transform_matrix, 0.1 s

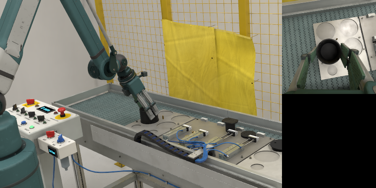R 635 -509 54, 24 -34 -91, -83 -56 0, 90. Camera -1254 -676 753, 95 10 -31, 6 -99 -12
matrix: 0.509 -0.828 0.237 0.635 -0.753 -0.561 -0.345 -0.509 0.418 -0.003 -0.908 0.054; gripper: 0.090

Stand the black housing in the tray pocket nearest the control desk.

matrix: 0.510 -0.829 0.229 0.636 -0.754 -0.559 -0.347 -0.508 0.415 0.004 -0.910 0.053; gripper: 0.108
